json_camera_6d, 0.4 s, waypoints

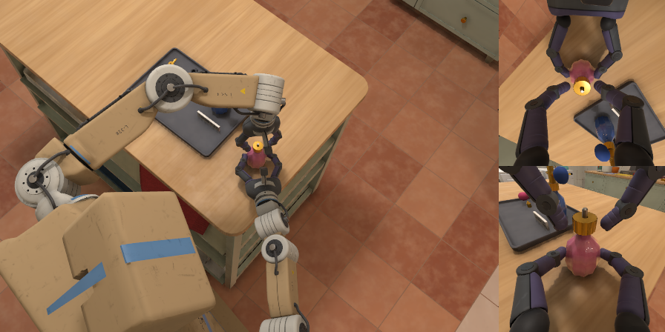R 19 -25 1393, -15 -72 68, 99 -11 11, 47, tips 0 -31 145, 0 33 146. L 23 -54 1344, -5 41 91, -97 18 -14, 37, tips 0 27 146, 0 -26 147. Base. Camera 1298, 5 -41 -91
{"right": {"position": [0.019, -0.025, 1.393], "rotation": [0.005, -0.687, -0.726, 0.989, -0.106, 0.107], "gripper": 0.047, "thumb": [0.000, -0.031, 0.145], "index": [0.000, 0.033, 0.146]}, "left": {"position": [0.023, -0.054, 1.344], "rotation": [0.226, 0.894, -0.388, -0.973, 0.185, -0.140], "gripper": 0.037, "thumb": [0.000, 0.027, 0.146], "index": [0.000, -0.026, 0.147]}, "base": [0.000, 0.000, 0.000]}

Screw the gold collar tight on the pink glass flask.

{"right": {"position": [0.019, -0.025, 1.394], "rotation": [-0.005, -0.690, -0.724, 0.988, -0.117, 0.104], "gripper": 0.033, "thumb": [0.000, -0.015, 0.141], "index": [0.000, 0.008, 0.139]}, "left": {"position": [0.022, -0.053, 1.344], "rotation": [0.778, 0.588, -0.222, -0.626, 0.696, -0.351], "gripper": 0.037, "thumb": [0.000, 0.027, 0.146], "index": [0.000, -0.026, 0.147]}, "base": [0.000, -0.001, 0.000]}
